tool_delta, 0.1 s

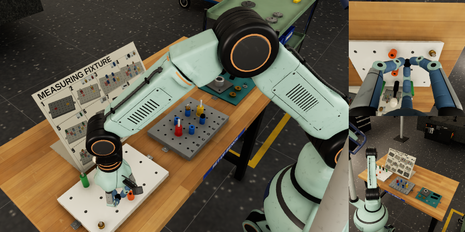R -151 699 413, 0 100 0, -93 0 -38, 13, tips 0 -13 146, 13 8 146, -13 7 146. Base. Camera 1619, 1 69 73, 100 -1 0

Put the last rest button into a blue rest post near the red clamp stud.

R469465483500500503487t500508496i489494494m511494494 B500500500
